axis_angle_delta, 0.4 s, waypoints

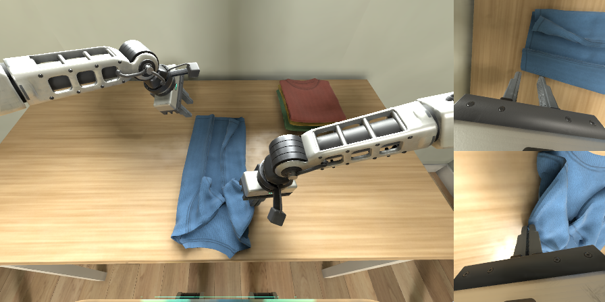R 320 -72 815, 0 18 -98, -18 97 17, 2. L 573 114 901, 32 -30 -90, -93 5 -35, 32. Base. Head 0 54. Camera 112 0 1325, 58 0 -81, 0 -100 0

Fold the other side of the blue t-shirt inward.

right position: -0.1 0.4 2.1; rotation: -0.87 0.45 -0.21 1.1; gripper: 0.0
left position: 0.0 0.0 0.0; rotation: 0.00 0.88 0.48 0.1
base: 0.0 0.0 0.0
